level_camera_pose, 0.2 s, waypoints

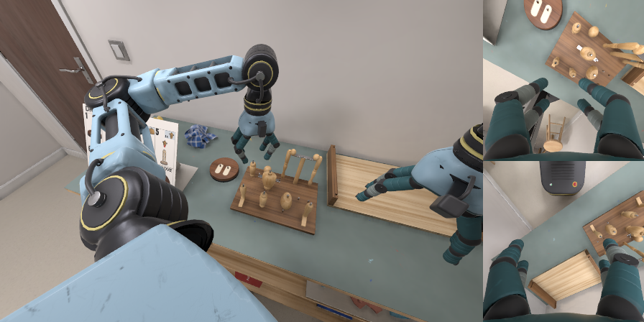R 278 282 145, 0 100 0, -62 0 78, 112, tips 19 -66 131, 19 66 131, -19 66 131, -19 -66 131. L 35 344 365, 0 100 0, 97 0 23, 43, tips 19 29 131, 19 -30 131, -19 -30 131, -19 31 132. Base. Head 52 46. Camera 607, 0 72 70, 100 0 0
R569570286500600500438500578112t500500500i500500500m500500500r500500500 L509586341500600500597500523043t500500500i500500500m500500500r500500500 B500500500 E500500

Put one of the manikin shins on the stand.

L508591342500600500590500544044i500499500m500499500r500500499
